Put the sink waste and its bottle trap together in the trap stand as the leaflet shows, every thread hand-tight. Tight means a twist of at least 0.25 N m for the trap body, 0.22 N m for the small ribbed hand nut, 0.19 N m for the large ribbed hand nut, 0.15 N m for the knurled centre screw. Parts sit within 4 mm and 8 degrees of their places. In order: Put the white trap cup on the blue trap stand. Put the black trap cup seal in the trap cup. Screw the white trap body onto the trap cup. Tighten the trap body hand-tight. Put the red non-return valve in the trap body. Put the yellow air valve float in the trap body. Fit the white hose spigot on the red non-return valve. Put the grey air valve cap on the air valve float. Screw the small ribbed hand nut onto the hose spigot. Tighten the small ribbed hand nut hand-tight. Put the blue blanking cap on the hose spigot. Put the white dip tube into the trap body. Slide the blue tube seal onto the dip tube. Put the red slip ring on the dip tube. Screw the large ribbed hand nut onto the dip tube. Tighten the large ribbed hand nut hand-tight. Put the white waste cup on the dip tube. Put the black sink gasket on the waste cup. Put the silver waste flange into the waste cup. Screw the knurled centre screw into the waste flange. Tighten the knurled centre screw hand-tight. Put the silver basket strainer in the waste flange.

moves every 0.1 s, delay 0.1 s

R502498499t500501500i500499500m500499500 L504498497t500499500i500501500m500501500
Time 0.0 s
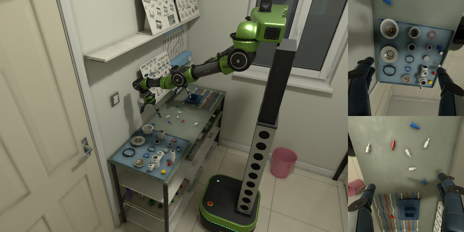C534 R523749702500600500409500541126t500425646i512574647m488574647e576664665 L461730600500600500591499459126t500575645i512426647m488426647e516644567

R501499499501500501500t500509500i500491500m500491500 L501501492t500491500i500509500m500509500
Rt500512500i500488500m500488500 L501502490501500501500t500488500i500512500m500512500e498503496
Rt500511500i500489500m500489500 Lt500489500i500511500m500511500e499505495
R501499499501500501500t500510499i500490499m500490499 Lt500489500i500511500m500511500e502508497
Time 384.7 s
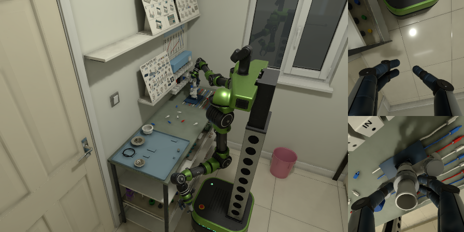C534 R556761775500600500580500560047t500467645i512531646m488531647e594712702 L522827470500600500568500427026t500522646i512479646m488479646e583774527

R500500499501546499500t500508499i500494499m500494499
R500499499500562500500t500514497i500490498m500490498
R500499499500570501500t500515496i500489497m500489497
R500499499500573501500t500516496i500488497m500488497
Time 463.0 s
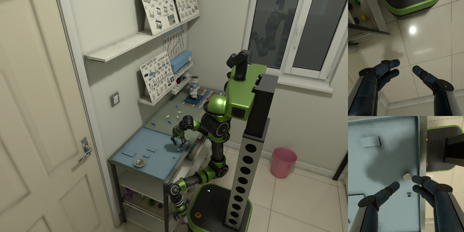C534 R512783574500600500589500455023t500480645i512519646m488520647e594774593 L512828451500600500568500427026t500522646i512479646m488479646e574774509

R503513500t500503500i500497500m500495500
R503513500m500495500
R502512500t500503499m500499499
R501511500t500506498i500496499m500497499
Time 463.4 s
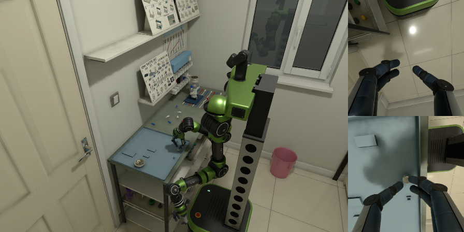C534 R512787574500600500589500455010t500486646i512513646m488514647e597775594 L512828451500600500568500427026t500522646i512479646m488479646e574774509

R501507500t500501500i500499500m500499500
R501503500500500500500t500503499i500497499m500496499
Rt500497501i500501500m500499500
Rt500498501m500500501
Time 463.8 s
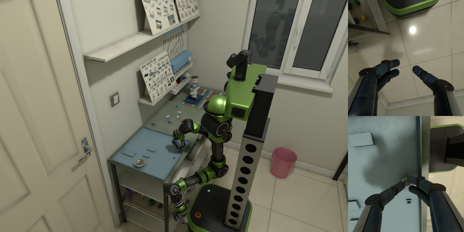C534 R512789574500600500589500455005t500490645i512511646m488512646e598775594 L512828451500600500568500427026t500522646i512479646m488479646e574774509

hold
Ri500501501
hold
R501501501
R500502501
R501503501
R501503500
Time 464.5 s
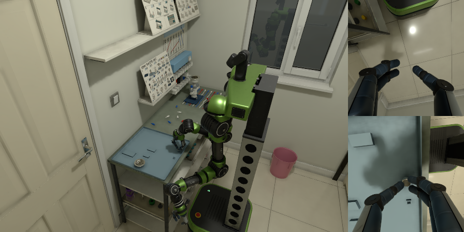C534 R512790574500600500589500455007t500488646i512512647m488512647e598775594 L512828451500600500568500427026t500522646i512479646m488479646e574774509

R501503500
hold
hold
hold
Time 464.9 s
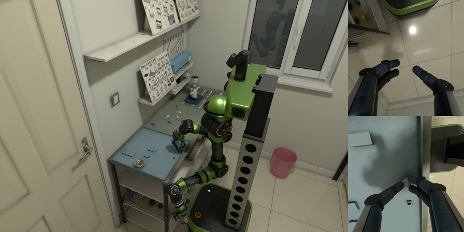C534 R512791574500600500589500455007t500488646i512512647m488512647e599775594 L512828451500600500568500427026t500522646i512479646m488479646e574774509

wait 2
Ri500494500m500494500
hold
Ri500494500m500494500
Rt500503499i500498499m500497499
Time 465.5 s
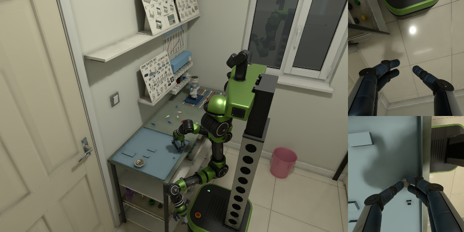C534 R512791574500600500589500455004t500487646i512507647m488509648e599775594 L512828451500600500568500427026t500522646i512479646m488479646e574774509

Rt500507497i500497498m500495497
Rt500508497i500497498m500494497
Rt500507497i500496498m500494497
Rt500508497m500493497
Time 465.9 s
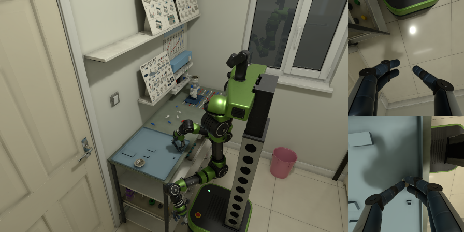C534 R512791574500600500589500455001t500489645i512506646m488508647e599775594 L512828451500600500568500427026t500522646i512479646m488479646e574774509

Ri500495497
Rt500509496i500494497m500492496
hold
Rt500511495i500493497m500491496
hold
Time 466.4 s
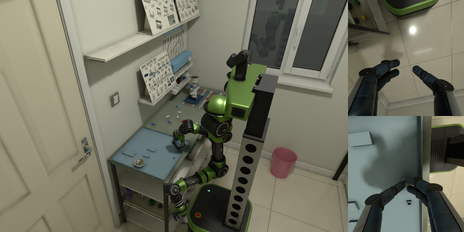C534 R512791574500600500589500455001t500489645i512506646m488508647e599775594 L512828451500600500568500427026t500522646i512479646m488479646e574774509

R501495501
R501485501
R500479515500505500500t500510496i500494497
R498477539500512500500t500508497i500495498m500493497
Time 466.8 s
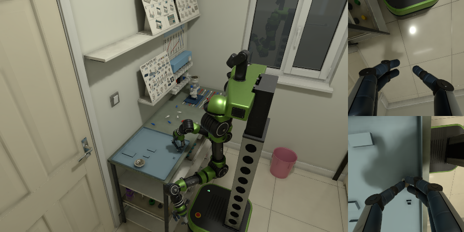C534 R512790574500600500589500455001t500490645i512506646m488509647e598775594 L512828451500600500568500427026t500522646i512479646m488479646e574774509

R497481563500519500500
R496485580500524500500
R496488587500527500500t500509496i500494497m500492496
R496489590500528500500t500510495i500493496m500491496
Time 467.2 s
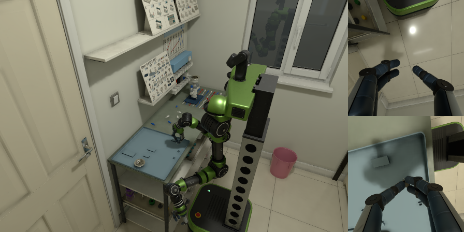C534 R511783590500600499581499441000t500490645i512506646m488509647e596775595 L512828451500600500568500427026t500522646i512479646m488479646e574774509

R496489591501528500500t500511495i500492496m500490496
R496489592501527500500
R496490593501526500500
R497489593501525500500
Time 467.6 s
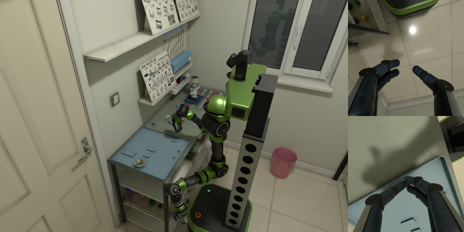C534 R509780618500600499560499420000t500490645i512506646m488508647e590774600 L512828451500600500568500427026t500522646i512479646m488479646e574774509

R497489593501524500500
R496489592501523500500
R496490591501522500500
R496490590501520500500
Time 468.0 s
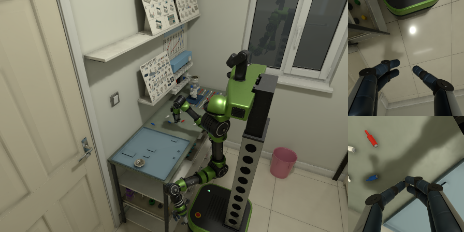C534 R508777647500600498537498407000t500490645i512506646m488508647e581771608 L512828451500600500568500427026t500522646i512479646m488479646e574774509

R497490580502517500500
R498492563502513500500
R499494542
R500496523501505500500
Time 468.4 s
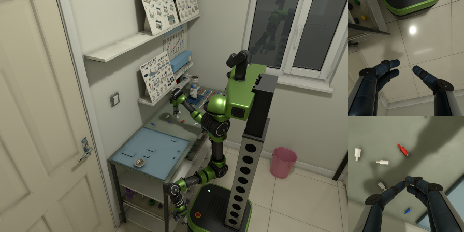C534 R507774672500600499518499402000t500490645i512506646m488508646e572766619 L512828451500600500568500427026t500522646i512479646m488479646e574774509

Rt500507497i500495498m500494497
hold
R500499501
hold
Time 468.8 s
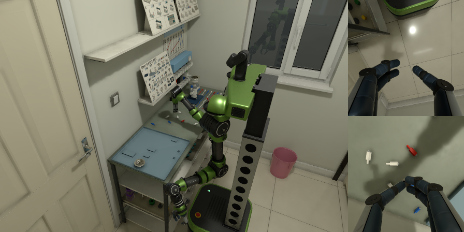C534 R507774678500600499514499401000t500490645i512506646m488508646e570764622 L512828451500600500568500427026t500522646i512479646m488479646e574774509

hold
R501498500 L501498500
R501494499e500495500 L501495500e500495500
R501489499e501490500 L501489500e500489500
R501482499e501483500 L500483500e500482500
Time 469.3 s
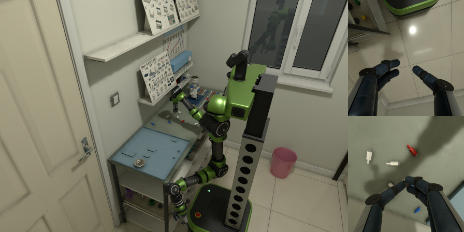C534 R506773678500600500514500401000t500490645i512506646m488508646e570764622 L512827451500600500568500427026t500522646i512479646m488479646e574774509

R501476500e500477500 L500477499e499477499
R501470500e499473501 L500470499e499474499
R501465500e498470502 L501466499e499472500
R501465500e498470501 L501465500e500471500
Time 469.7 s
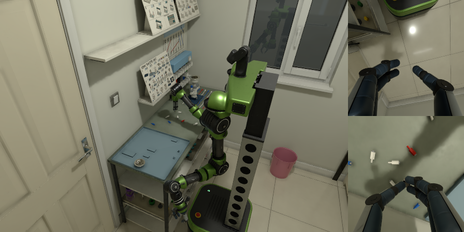C534 R506767678500600500514500401000t500490645i512506646m488508646e570757622 L512821451500600500568500427026t500522646i512479646m488479646e574767509

R501467500e499470501 L501468500e500471500
R501470499e500471500 L501470500e500471500
R501472499e500471500 L501472500e500471500
R501471499e500471500 L501472500e500471500
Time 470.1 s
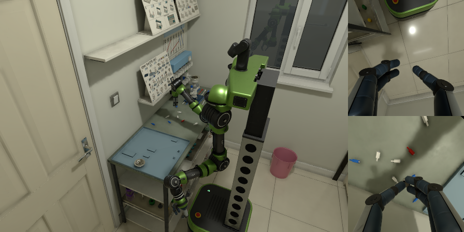C534 R506756678500600500514500401000t500490645i512506646m488508646e570748623 L512810451500600500568500427026t500522646i512479646m488479646e574758509

R501470500e500471500 L500471500e500471500
R501471500e500471500 L500471499e499471499
R501471500e500471500 L500471499e499471499
R501471499e500471500 L501470499e500471500
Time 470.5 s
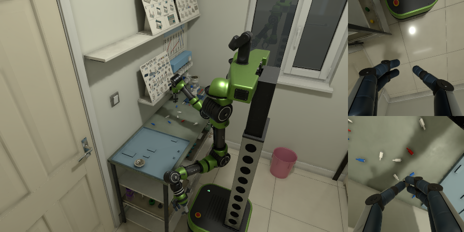C534 R506747678500600500514500401000t500490645i512506646m488508646e570739623 L512801451500600500568500427026t500522646i512479646m488479646e574749509

R501470499e500471500 L501470500e500471500
R501469499e500471500 L501470500e500471500
R501470500e500471500 L501471500e500471500
R501471500e500471500 L501472500e500471500
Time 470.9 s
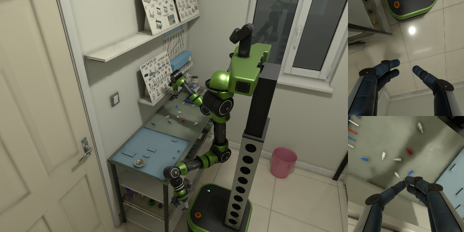C534 R506738678500600500514500401000t500490645i512507646m488508646e570730623 L512792451500600500568500427026t500522646i512479646m488479646e574740509

R501471500e500471500 L501472500e500471500
R501471500e500471500 L501471500e500471500
R501470500e500471500 L501470499e499471500
R501471499e500471500 L501471499e499471499
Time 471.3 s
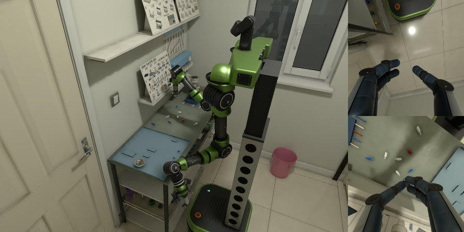C534 R506729678500600500514500401000t500490645i512506646m488509647e570721623 L512783451500600500568500427026t500522646i512479646m488479646e574731509

R501473499e501472499 L501474499e499471500
R501478499e503474498 L500479500e500472500
R501485500e502481499 L501485500e500479500
R501491500
